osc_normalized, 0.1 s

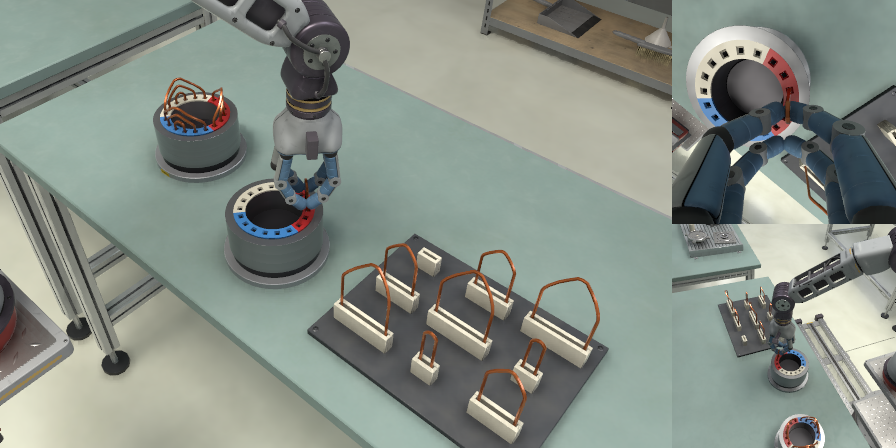R 735 -234 985, -4 4 -100, 77 -64 -6, 0, tips 18 -6 146, 18 7 146, -18 6 146, -18 -7 146. Base. Camera 222 -743 1636, 53 47 -71, 66 -75 1

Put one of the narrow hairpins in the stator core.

[-0.006, -0.003, -0.026, 0.000, 0.000, 0.000, 1.00, 0.000, 0.000, 0.000, 0.000, 0.000, 0.000, 0.000, 0.000, 0.000, 0.000, 0.000, 0.000, 0.000, 0.000, 0.000]
